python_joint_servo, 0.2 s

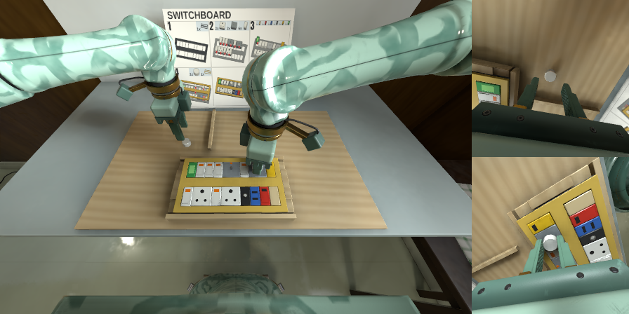R joints 126 22 -105 118 129 -90 43, 427 -55 870, 0 -1 -100, -97 26 0, 25. L joints 114 36 -94 100 130 -108 8, 544 157 872, 0 0 -100, 100 0 0, 42. Torso joints 176. Base. Head 0 54. Camera 216 0 1197, 58 0 -81, 0 -100 0
right.servo_j([2.208, 0.391, -1.839, 2.064, 2.260, -1.568, 0.756])
right.gripper.move(0.025)
left.servo_j([1.982, 0.632, -1.642, 1.749, 2.265, -1.883, 0.148])
left.gripper.move(0.042)
torso.move(0.176)
base.move(0.000, 0.000, 0.000)
head.move(0.000, 0.950)

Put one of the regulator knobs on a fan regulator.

right.servo_j([2.204, 0.392, -1.840, 2.066, 2.255, -1.565, 0.756])
right.gripper.move(0.016)
